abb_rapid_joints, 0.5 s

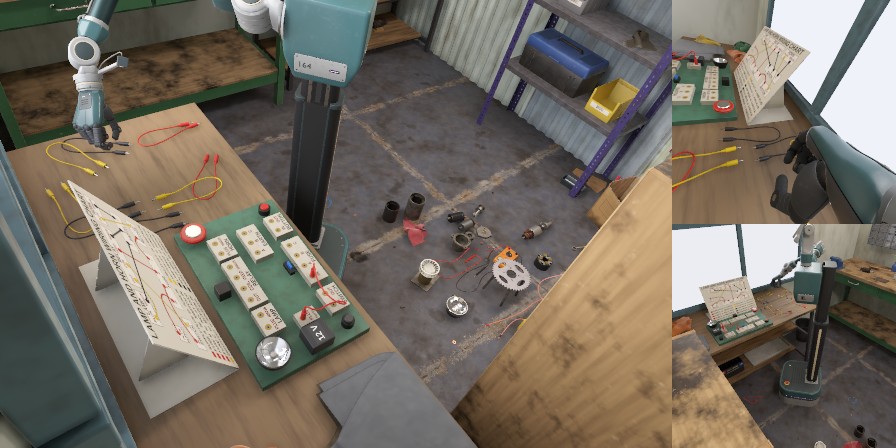R joints 57 111 -93 106 149 -29 -49, 331 -447 917, 0 36 -93, 99 10 3, 8, tips 18 31 106, 18 63 107, 6 44 74, -10 40 66, -21 39 60. Torso joints 721. Base. Camera 1211 182 1791, -67 -3 -74, -19 97 14
MoveAbsJ [57.1,111.3,-92.8,106.4,148.6,-28.9,-49.4], vmax, fine, tool0;
g_MoveTo 7.9;
Set_thumb [17.7,30.6,106.0];
Set_index [17.7,63.4,107.4];
Set_middle [6.0,43.6,74.3];
Set_ring [-9.9,39.8,65.8];
Set_little [-21.1,38.8,59.7];
Set_torso [721.4];
Set_base [0.0,0.0,0.0];

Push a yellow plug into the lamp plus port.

MoveAbsJ [86.0,111.0,-124.8,89.4,157.4,-33.5,-53.9], vmax, fine, tool0;
g_MoveTo 8.3;
Set_thumb [17.8,29.8,106.3];
Set_index [17.6,63.1,107.2];
Set_middle [5.7,44.0,74.4];
Set_ring [-10.2,40.0,65.6];
Set_little [-20.8,38.8,59.7];
Set_torso [720.0];
Set_base [0.1,0.0,0.0];
